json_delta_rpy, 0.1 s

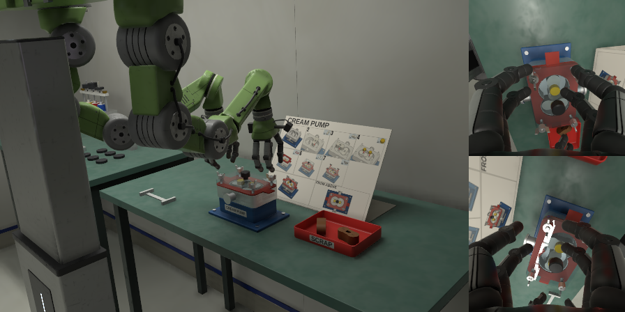R 534 -73 1031, 12 -1 -99, -94 -32 -11, 51, tips 18 -39 147, 18 28 147, -18 29 147, -18 -29 147. L 473 84 1030, 12 4 -99, 99 -11 12, 51, tips 19 40 147, 18 -27 147, -18 -31 147, -18 29 147. Base. Camera -444 -1004 1465, 64 71 -29, 73 -68 -7

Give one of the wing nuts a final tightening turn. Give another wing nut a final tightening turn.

{"right": {"position": {"x": 0.5, "y": 0.4, "z": -2.0}, "rotation": {"roll": 0.3, "pitch": 1.5, "yaw": -2.1}, "grip": 0.28, "thumb": {"thumb_x": 0.0, "thumb_y": 3.7, "thumb_z": 0.0}, "index": {"index_x": 0.0, "index_y": -1.0, "index_z": 0.0}}, "left": {"position": {"x": -4.4, "y": -2.6, "z": -2.4}, "rotation": {"roll": -0.7, "pitch": 1.6, "yaw": 3.5}, "grip": 0.29, "thumb": {"thumb_x": 0.0, "thumb_y": -4.3, "thumb_z": 0.0}}}
